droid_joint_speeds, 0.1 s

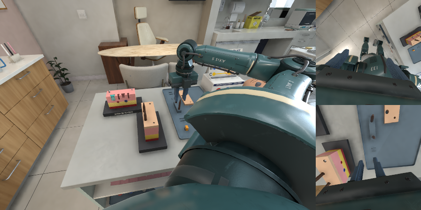R joints 88 105 -83 117 -87 94 47, 286 -493 1030, 0 0 -100, -59 -81 0, 29. L joints 154 33 -93 93 -31 115 -107, 257 131 1388, 0 0 -100, 0 -100 0, 110. Torso joints 435. Base. Head -52 40. Camera 82 -67 1372, 47 -60 -64, -79 -62 0

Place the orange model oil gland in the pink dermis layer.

[0.01, 0.38, -0.19, 0.37, -0.10, -0.16, 0.25, 0.74, 0.00, 0.04, 0.00, 0.08, 0.00, -0.04, 0.02, 0.00, 0.016, 0.000, 0.000, 0.00, 0.00, 0.00]
